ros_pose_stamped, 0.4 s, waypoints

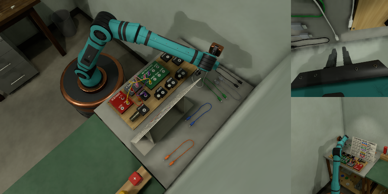R 679 672 73, -25 60 -76, -93 -36 2, 19. Camera 1059 23 1019, -39 18 -90, 55 84 -7
pose: {position: {x: 0.6786, y: 0.6722, z: 0.0732}, orientation: {x: -0.774, y: 0.533, z: 0.288, w: 0.187}}
gripper: {position: 0.0188}

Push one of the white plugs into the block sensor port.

pose: {position: {x: 0.6725, y: 0.7037, z: 0.0053}, orientation: {x: -0.782, y: 0.509, z: 0.300, w: 0.197}}
